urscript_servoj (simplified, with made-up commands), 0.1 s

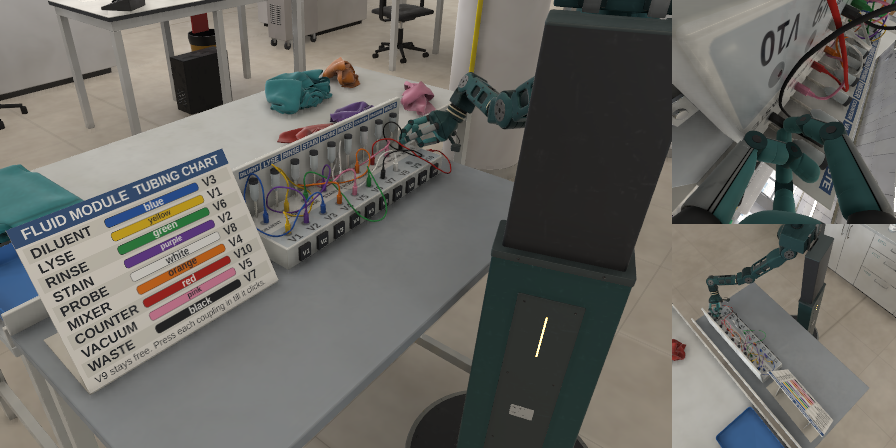R joints -33 46 44 30 -92 -88, 419 448 961, -52 78 -35, -16 32 94, 12, tips 0 26 102, 7 4 149, -8 4 149. Torso joints 716. Base. Camera -1025 65 1625, 78 32 -54, 38 -92 0
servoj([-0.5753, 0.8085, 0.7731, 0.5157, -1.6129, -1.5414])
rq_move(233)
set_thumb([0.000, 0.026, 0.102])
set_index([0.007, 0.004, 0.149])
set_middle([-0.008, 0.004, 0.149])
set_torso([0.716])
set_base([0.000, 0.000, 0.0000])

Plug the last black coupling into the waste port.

servoj([-0.5771, 0.8083, 0.7745, 0.5171, -1.6136, -1.5401])
rq_move(219)
set_thumb([0.000, 0.029, 0.105])
set_index([0.015, 0.008, 0.148])
set_middle([-0.015, 0.008, 0.148])
set_base([0.000, 0.000, 0.0005])
